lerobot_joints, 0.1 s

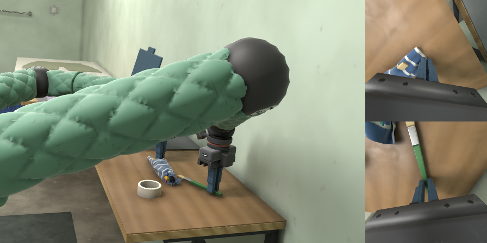R joints 114 15 -118 92 -66 68 135, 793 91 21, 0 0 -100, 93 37 0, 9. L joints 93 60 -89 108 91 -93 -12, 741 370 15, -1 0 -100, 87 50 0, 3. Torso joints 487. Camera 215 -846 476, 43 87 -24, 90 -41 11
{"right_j1.pos": 113.9, "right_j2.pos": 15.0, "right_j3.pos": -118.1, "right_j4.pos": 91.6, "right_j5.pos": -66.0, "right_j6.pos": 68.3, "right_j7.pos": 134.7, "right_grip.pos": 9, "left_j1.pos": 92.7, "left_j2.pos": 60.2, "left_j3.pos": -89.2, "left_j4.pos": 108.1, "left_j5.pos": 91.2, "left_j6.pos": -93.4, "left_j7.pos": -12.3, "left_grip.pos": 3, "t1.pos": 487.3}

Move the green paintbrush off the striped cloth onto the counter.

{"right_j1.pos": 114.3, "right_j2.pos": 16.0, "right_j3.pos": -118.3, "right_j4.pos": 91.7, "right_j5.pos": -65.7, "right_j6.pos": 68.6, "right_j7.pos": 135.2, "right_grip.pos": 7, "left_j1.pos": 92.6, "left_j2.pos": 60.2, "left_j3.pos": -89.2, "left_j4.pos": 108.2, "left_j5.pos": 91.1, "left_j6.pos": -93.3, "left_j7.pos": -12.3, "left_grip.pos": 6, "t1.pos": 487.2}
